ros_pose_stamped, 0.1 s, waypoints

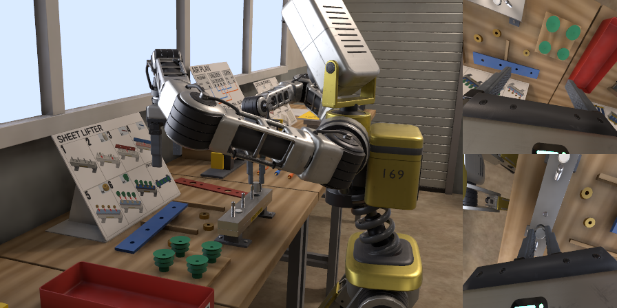R 287 -154 117, -11 24 -97, 91 42 0, 21. L 430 150 248, 0 0 -100, 0 100 0, 110. Base. Camera -4 1193 526, 25 -94 -24, -96 -27 2
right_pose: {position: {x: 0.2871, y: -0.1542, z: 0.1170}, orientation: {x: -0.536, y: -0.834, z: -0.071, w: 0.109}}
right_gripper: {position: 0.0206}
left_pose: {position: {x: 0.4296, y: 0.1503, z: 0.2480}, orientation: {x: 0.000, y: -1.000, z: 0.000, w: 0.000}}
left_gripper: {position: 0.1100}
base: {forward: 0.0000, left: 0.0000, turn_left: 0.000}

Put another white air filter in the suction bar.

right_pose: {position: {x: 0.2852, y: -0.1548, z: 0.1090}, orientation: {x: -0.536, y: -0.834, z: -0.071, w: 0.109}}
right_gripper: {position: 0.0136}
left_pose: {position: {x: 0.4301, y: 0.1504, z: 0.2481}, orientation: {x: 0.000, y: -1.000, z: 0.000, w: 0.000}}
base: {forward: -0.0001, left: 0.0000, turn_left: 0.000}
